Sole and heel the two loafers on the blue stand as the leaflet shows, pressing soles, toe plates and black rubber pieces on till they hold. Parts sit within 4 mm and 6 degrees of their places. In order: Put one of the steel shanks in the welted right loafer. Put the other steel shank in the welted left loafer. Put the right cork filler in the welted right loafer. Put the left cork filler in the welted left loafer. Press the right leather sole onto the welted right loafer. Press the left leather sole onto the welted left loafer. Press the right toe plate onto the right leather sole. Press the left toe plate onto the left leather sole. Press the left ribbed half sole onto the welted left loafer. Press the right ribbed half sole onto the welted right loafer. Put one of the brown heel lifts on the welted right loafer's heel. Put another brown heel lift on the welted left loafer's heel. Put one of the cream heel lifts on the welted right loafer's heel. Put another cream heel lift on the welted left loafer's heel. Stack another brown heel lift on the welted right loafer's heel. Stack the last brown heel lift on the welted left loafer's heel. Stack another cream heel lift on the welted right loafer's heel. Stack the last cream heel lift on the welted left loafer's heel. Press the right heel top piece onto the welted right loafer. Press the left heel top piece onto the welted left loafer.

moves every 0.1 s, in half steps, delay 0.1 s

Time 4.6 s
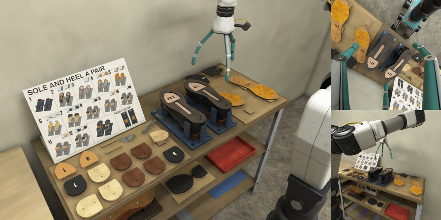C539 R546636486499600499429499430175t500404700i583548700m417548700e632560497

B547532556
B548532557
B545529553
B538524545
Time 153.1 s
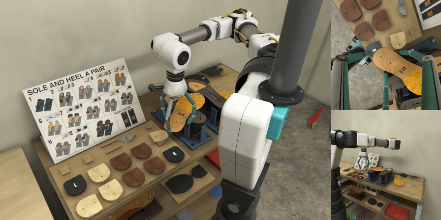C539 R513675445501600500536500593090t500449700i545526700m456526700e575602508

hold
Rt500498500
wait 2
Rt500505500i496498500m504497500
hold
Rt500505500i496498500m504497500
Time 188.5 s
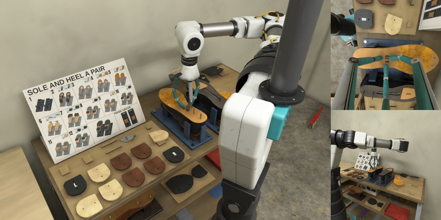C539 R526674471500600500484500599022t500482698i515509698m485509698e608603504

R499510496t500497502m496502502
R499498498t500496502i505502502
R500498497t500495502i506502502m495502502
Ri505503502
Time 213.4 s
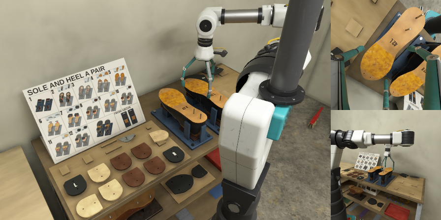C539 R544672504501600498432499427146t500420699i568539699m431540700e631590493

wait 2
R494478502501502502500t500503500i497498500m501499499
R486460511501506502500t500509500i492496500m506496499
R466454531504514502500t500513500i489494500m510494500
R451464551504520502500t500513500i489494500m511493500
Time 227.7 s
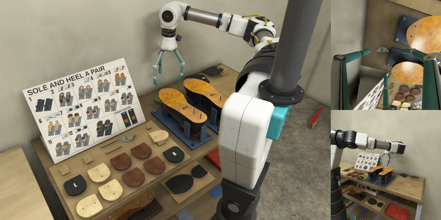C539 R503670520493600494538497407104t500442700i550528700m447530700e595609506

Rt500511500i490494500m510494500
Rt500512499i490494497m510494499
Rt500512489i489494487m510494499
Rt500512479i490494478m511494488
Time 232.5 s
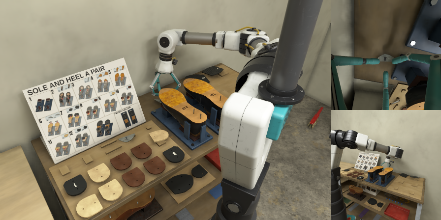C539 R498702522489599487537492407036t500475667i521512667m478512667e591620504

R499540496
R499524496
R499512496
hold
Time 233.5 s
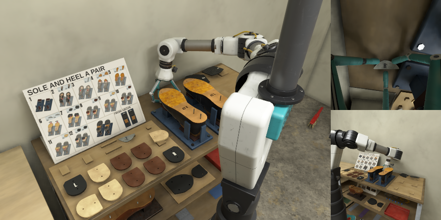C539 R498711522488598486535491407036t500475667i521512667m478512667e590624503

R500504497
R500504497
hold
R500500497
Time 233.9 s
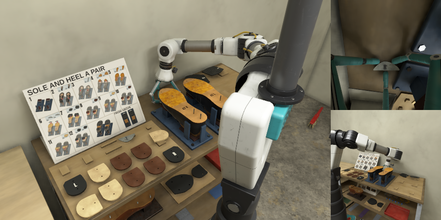C539 R498712522488598486535491407036t500475667i521512667m478512667e590624503

hold
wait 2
Rt500504500i496498500m504498500
hold
Rt500504500i496497500m504498500
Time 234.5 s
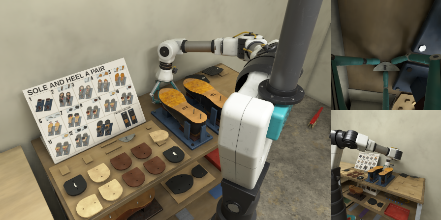C539 R498712522488598486535491407030t500478667i518511667m481511667e590624503

Rt500504500i496497500m504498500
Rt500504500i501500500m500501500
Rt500501501i500501500m499501500
Rt500501499i496498498m503498498
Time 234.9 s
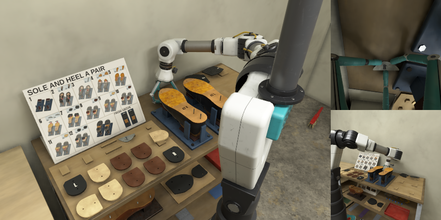C539 R498712522488598486535491407027t500482667i518510668m481511667e590624503

Rt500502498i494497497m506496497
Rm505497498
Ri495498498
hold
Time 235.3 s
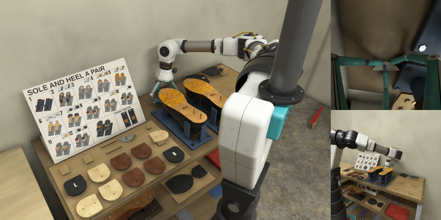C539 R498712522488598486535491407026t500482666i517509668m482510667e590624503

hold
R502474499503498500500
R504448499503492500500i495498497m505498498e508474507
R504422499507478502500
R503412495510464503500m506497498
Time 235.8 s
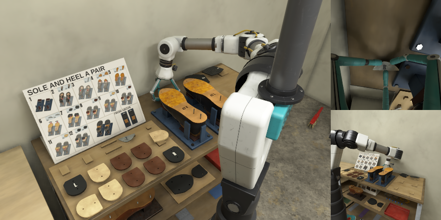C539 R498707522488598487538492408026t500482666i517509667m482510667e591622503

R502408493512452503500i495498498
R503408490514444502500
R501408489515438503500i494498498
R502410483515434503500
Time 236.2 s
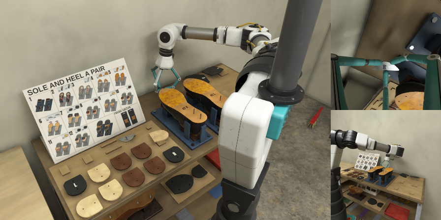C539 R499690522489599492567501425026t500482666i517509667m482510667e593615505

R502414480516432500500t500503499m506497497
R505416474517432499500i494498497
R504420464516432498500m507497497
R509426453516432498500
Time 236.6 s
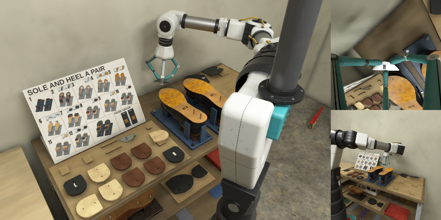C539 R499676518491600498591508459026t500482666i517509667m482510667e594610506

R510436439515434496500
R513452432513438495500
R510492439511444494500
R507530454509450495500
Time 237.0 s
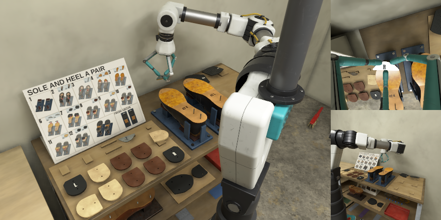C539 R501668508493600504600507496026t500482666i517509667m482510667e594608506

R505554471506464498500
R503552485503478498500
R502534493
R499516496
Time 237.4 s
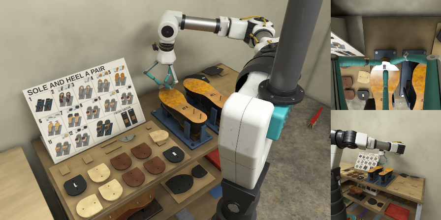C539 R502676505494600505599505513026t500482666i517509667m482510667e595609506

hold
hold
hold
R502498496501500502500
hold
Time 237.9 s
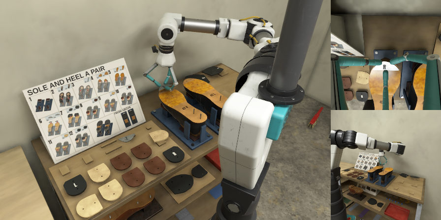C539 R502678505494600505599505514026t500482666i517509667m482510667e595610506

hold
R500496497
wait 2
R500496500496500495500m507496496
R498496501491500492500
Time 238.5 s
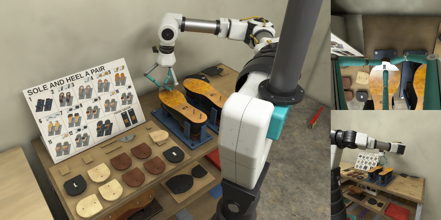C539 R502678505493600506599506514026t500482666i517509667m482510667e595610506

R497498500491500492500
Rt500502499i495499498m506497497
Rt500501500i496500499m505497497
R502496496
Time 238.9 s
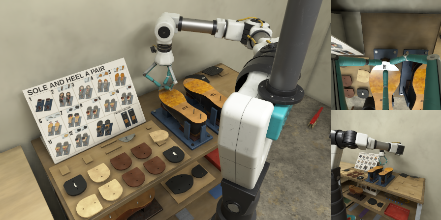C539 R502678505497600501599502514026t500482666i517509667m482510667e592611506

hold
Rt500502499
hold
hold
hold
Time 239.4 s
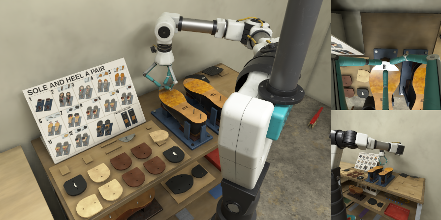C539 R502678505497600501599502514026t500482667i517509668m482509667e592611506

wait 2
R500500497
R503502498
R503506498
R503508498
R500508497
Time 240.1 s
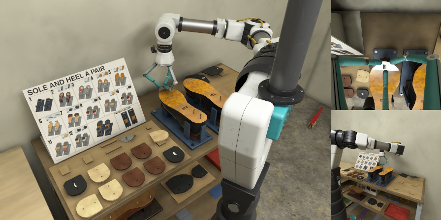C539 R502678505497600501599502513026t500482667i517509668m482509667e593611506

R500506497
hold
R500502497
R500502497
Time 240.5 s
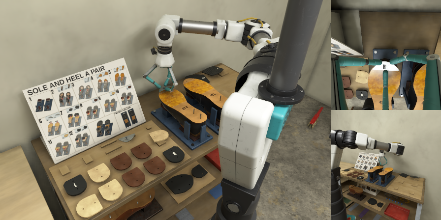C539 R502680505498600501599502514026t500482667i517509668m482509667e593611506

R500502497
R500502497
hold
R500502497
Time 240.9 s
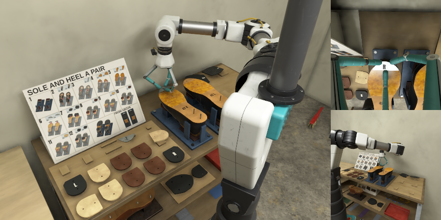C539 R502681505497600501599502513026t500482667i517509668m482509667e593612506

R500502497
R500504497
Rt500502499
R500498497t500503499i494499498m506496498
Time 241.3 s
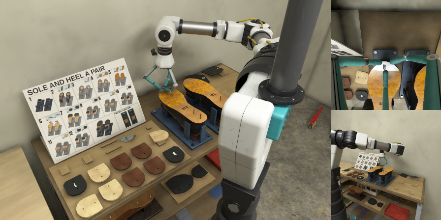C539 R502681505497600501599503513026t500482667i517509668m482509666e593612506

Rt500503498
hold
hold
hold
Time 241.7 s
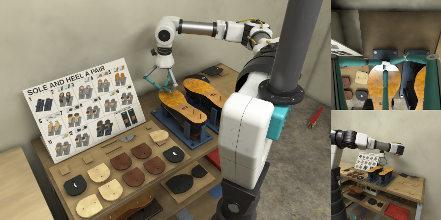C539 R502681505498600501599502513026t500482666i517509668m482509666e592612506

hold
Rt500502499i496500498m505497498
R502494496
R502488496
R502486496
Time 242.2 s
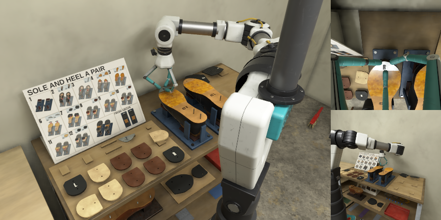C539 R502681505498600501599502514026t500482666i516509667m482509667e593612506

hold
R501494494
R501498494
R500502497
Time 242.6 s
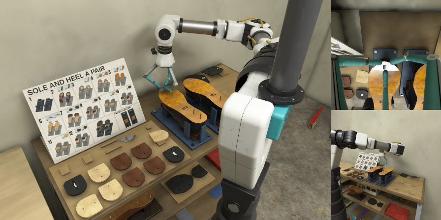C539 R502680505497600501599502513026t500482666i516509667m482509667e593611506

R500502497
R500502497
R500502497
R500502497
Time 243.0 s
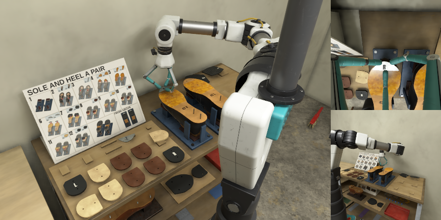C539 R502680505497600501599502513026t500482666i516509667m482509667e593612506

R500502497
R500502497
R500502497
R502502496
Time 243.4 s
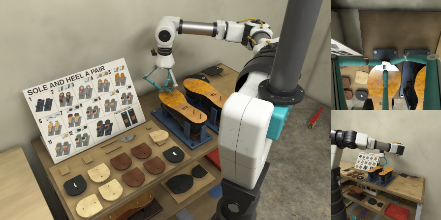C539 R502681505497600501599502513026t500482666i516509667m481509667e593612506

R502502496
R502502496
R502502496
R500504497i496499499m506497498
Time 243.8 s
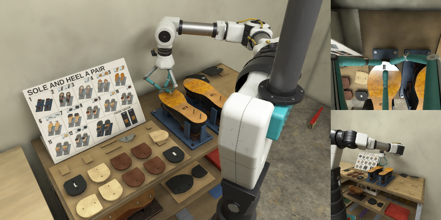C539 R502682505497600501599502513026t500482666i517509667m482509666e593612506

Rt500503499i495499498
R500496497m507497498
hold
hold
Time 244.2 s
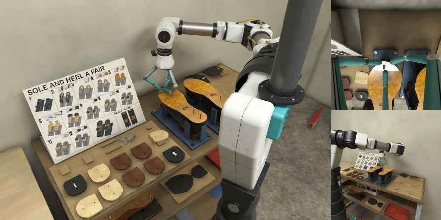C539 R502682505498600501599502513026t500482666i517509667m482509667e593612506

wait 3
Ri496499498m505497498
Rt500501499i499500499m502499499
Rt500499500i501500500m499500500
Rt500498500i501501500m499501500
Rt500498500i502501500m498501500
Rt500494500i505504500m495503500
Rt500492501i507505500m494504501
hold
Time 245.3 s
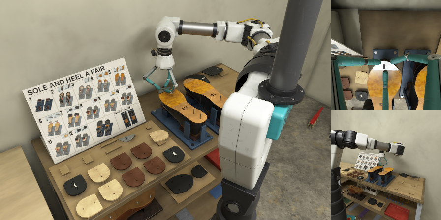C539 R502682505497600501599502513035t500477667i520511668m478511667e593612506

hold
Rt500499500m500501500
hold
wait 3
R492478483500498500500
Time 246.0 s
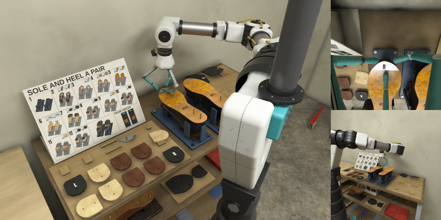C539 R502682505497600501599502513044t500472667i525514668m475514668e593612506

R481464466502496499500
R457464432506488501500
R436480402510478500500
R422498381513470497500
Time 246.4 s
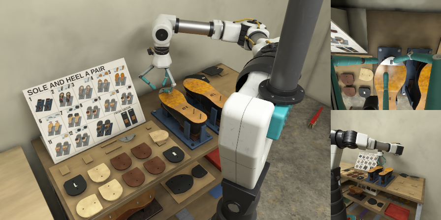C539 R498677498497600503598502518044t500472667i525514668m475514668e589612506

R415506371516464495500
R412512368518462494500
R414518367519460495500
R413524370518460494500
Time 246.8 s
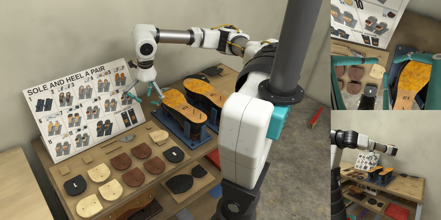C539 R483679477499599512592497538044t500472667i525514668m475514668e567617504

R419534373518462494500e361502456
R425544388515468493500e377498454
R439554406512474496500e399504452
R455560433508482497500
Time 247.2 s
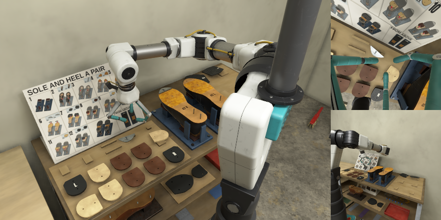C539 R467687455499597522581487558044t500472667i525514668m475514668e537620494

R472558458
R487542480
R494522492
R499506496
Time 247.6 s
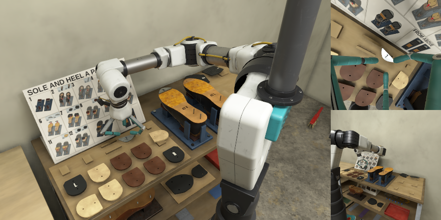C539 R464695450499597524578486561044t500472667i525514668m475514668e532623490

R500500497
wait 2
R501516502i499500500m501500500
R499536506503498500500t500503499i496498498m504498498
R499552508t500502500i498499500m502499500
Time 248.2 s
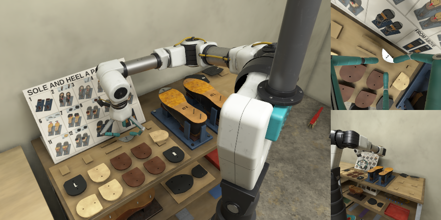C539 R464697450499597524578486561044t500472667i524514668m476514668e533624490

R496554511504498502500t500501500i499499500m501499500
R497548510t500504499i496498499m504497499
R501540507t500501500i499499500m501499500
R501524504t500503499i496498499m504498499
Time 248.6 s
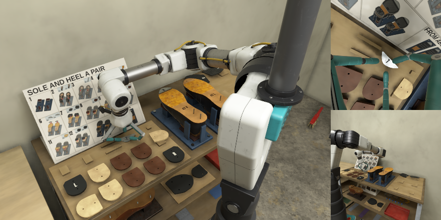C539 R463706453498597525577485561035t500476666i520512666m480512666e534628489

Rt500499501i501501501m498501501
R500502500
Ri502501501
hold
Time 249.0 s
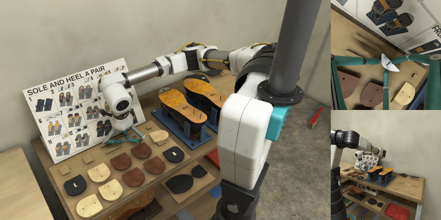C539 R463708453498597525578485561036t500475667i521512667m479512667e534628489

R500498497
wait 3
R502500499
R503502500
R501506502
hold
R500504500
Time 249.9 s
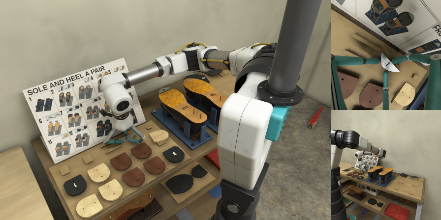C539 R463709454498597525578485561037t500475667i521512667m478512667e534628489

hold
hold
hold
Rt500505500i496497500m504498500
hold
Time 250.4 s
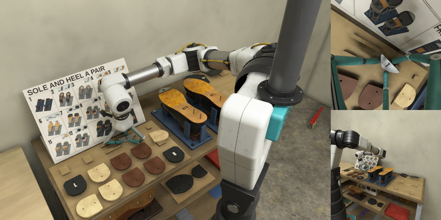C539 R463710454498597525578485561035t500476667i520512667m479512667e534629489

Rt500505500i496498500m504498500
Rt500505500i496498500m504498500
R500498497t500505500i500501500m500501500
Rt500500499i498499499m502499499
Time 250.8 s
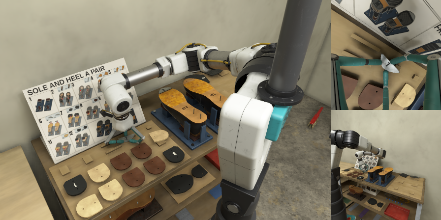C539 R463710454498597525578485561027t500482668i518510668m482510668e535629489

Rt500502498i495497497m505497497
Rt500503498i493496497m507496497
hold
Rt500503498
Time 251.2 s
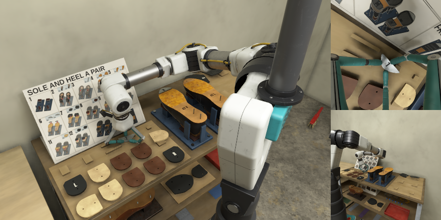C539 R463710454498597525578485561026t500483667i518510668m482510667e534629489

hold
hold
hold
hold
R507474499500504500500
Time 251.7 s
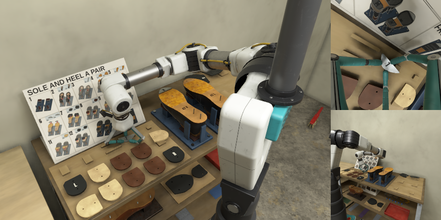C539 R463710454498597525578485561026t500483666i518510668m482510667e534629489

R514446505500510503500
R528420519498528507500
R539408533496546511500
R546408545495562514500
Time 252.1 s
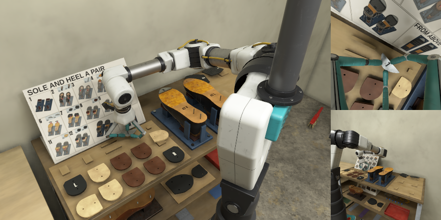C539 R467699457498597524586489550026t500483666i518510668m482509668e539625493

R549414550494568515500
R551426552494570515500
R553436555493570513500
R553446555493570513500
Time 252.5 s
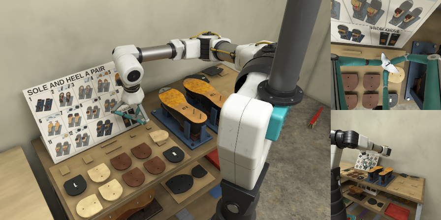C539 R475686466498598521599499512026t500483666i518510668m482509668e551621500

R554454557494572512500
R554462557494572512500
R554466557494572512500
R554472557496570511500
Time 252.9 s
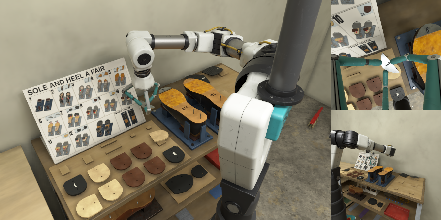C539 R485679476499598518595507469026t500483666i518510668m482509667e564618504

R554476557495570509500t500503499i493496496m507499497
R553480555495570509500
R554480557495572509500
R554480557495572509500
